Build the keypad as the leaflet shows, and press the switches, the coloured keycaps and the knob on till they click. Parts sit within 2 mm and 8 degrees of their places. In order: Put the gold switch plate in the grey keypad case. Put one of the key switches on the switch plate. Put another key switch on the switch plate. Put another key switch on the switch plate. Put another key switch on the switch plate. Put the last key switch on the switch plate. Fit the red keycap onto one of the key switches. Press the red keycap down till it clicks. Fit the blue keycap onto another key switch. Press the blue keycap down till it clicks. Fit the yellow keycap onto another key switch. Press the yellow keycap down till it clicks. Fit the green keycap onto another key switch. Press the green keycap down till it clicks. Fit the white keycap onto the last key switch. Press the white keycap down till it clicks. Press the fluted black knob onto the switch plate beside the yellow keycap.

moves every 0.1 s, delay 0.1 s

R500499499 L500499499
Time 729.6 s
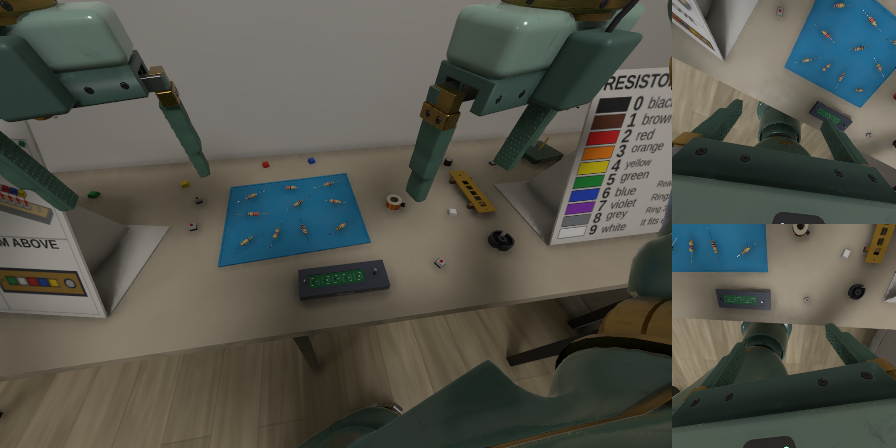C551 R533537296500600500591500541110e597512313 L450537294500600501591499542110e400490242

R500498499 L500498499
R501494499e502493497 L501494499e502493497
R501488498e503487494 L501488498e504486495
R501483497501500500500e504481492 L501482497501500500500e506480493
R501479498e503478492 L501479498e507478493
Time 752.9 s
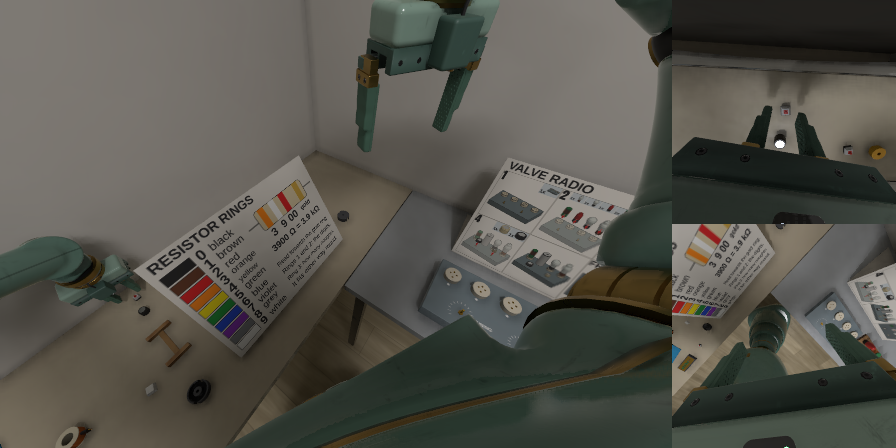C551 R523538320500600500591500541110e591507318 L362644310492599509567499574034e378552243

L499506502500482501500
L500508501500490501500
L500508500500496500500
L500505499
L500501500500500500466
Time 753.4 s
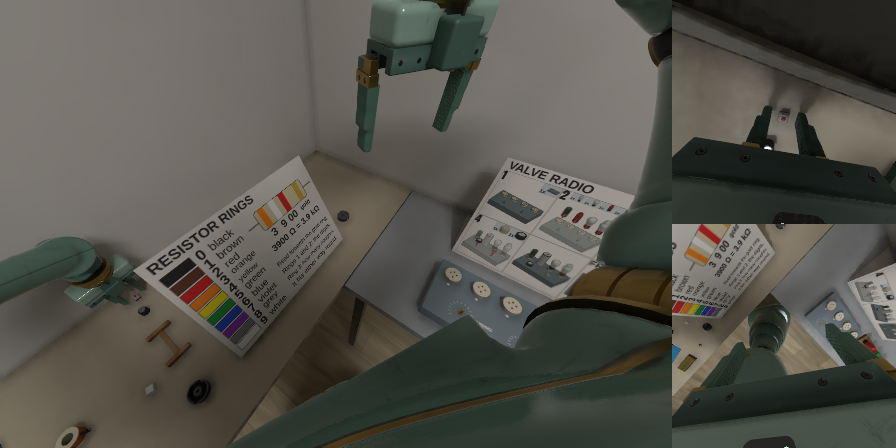C551 R523538320500600500591500541110e591507318 L361648311489599506548500588034e381555247

hold
hold
hold
hold
L500496499
L499492498
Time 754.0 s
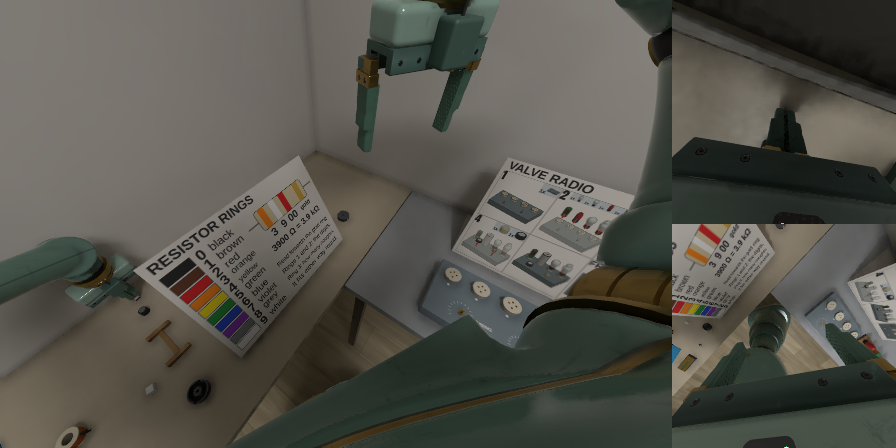C551 R523538320500600500591500541110e591507318 L362648311489599506548500588003e381555247

L497487495
L496485492
L496488492
L497493494
L498496497
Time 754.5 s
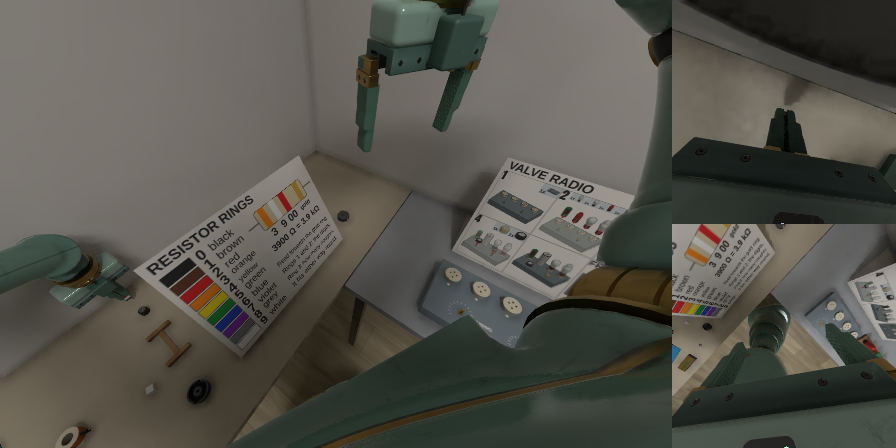C551 R523538320500600500591500541110e591507318 L360642308489599506548500588003e377551243

hold
hold
hold
L501493497500501500500
L503486492500503500500
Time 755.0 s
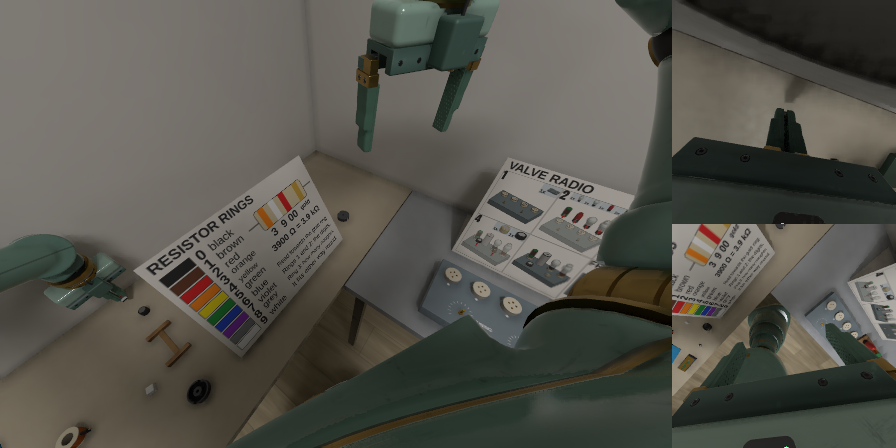C551 R523538320500600500591500541110e591507318 L360641307489599506548500588003e377550242

L505480480500508500500
L509479466500514500500e482479462
L512485453500519499500e482482451
L515493445499522499500
L515498442499523499500
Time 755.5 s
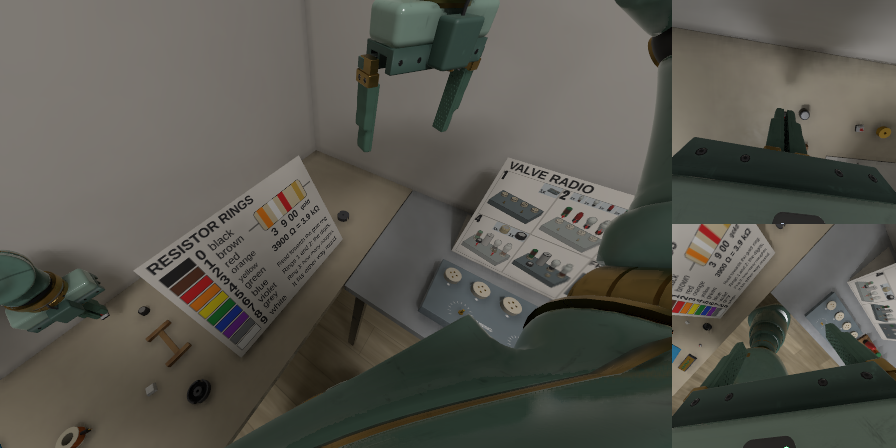C551 R523538320500600499591500541110e591507318 L364632291491599509567499574003e369542226

L515499442499524499500
L516500441499524499500
L516501441500524500500
L516501441500524500500
L516501441499525500500
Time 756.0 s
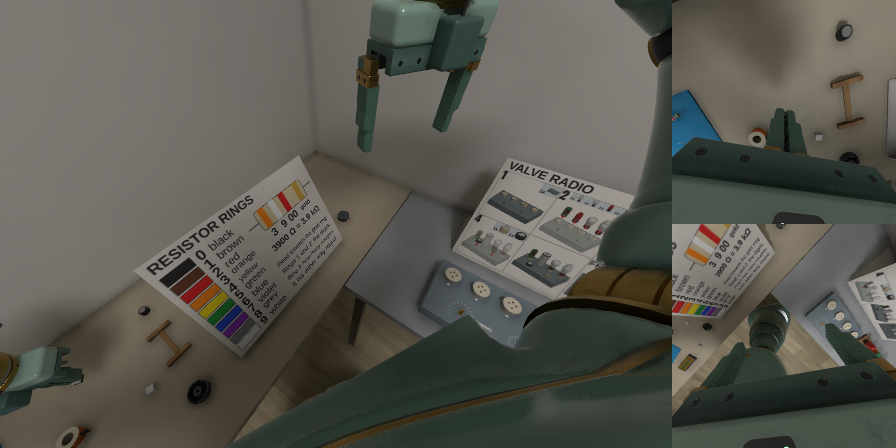C551 R523538320500600499591500541110e591507318 L372632260495599513593499538003e367541194

L516501441499525500500
L515501441499524499500e527499441
L515500441499524499500e532498443
L516500442500524500500e537495446
L516501442500523500500e540491451
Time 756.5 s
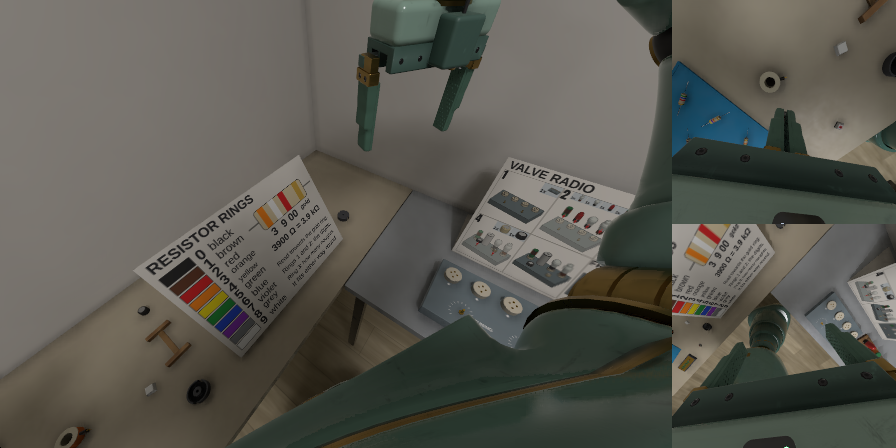C551 R523538320500600499591500541110e591507318 L381631229502599513600499493003e380540162

L516501442499523500500e542488457
L516502444499523500500e541485465
L515503448500522500500e539484472
L512505456500519500500e530486481
L509508465499515500500e520492488
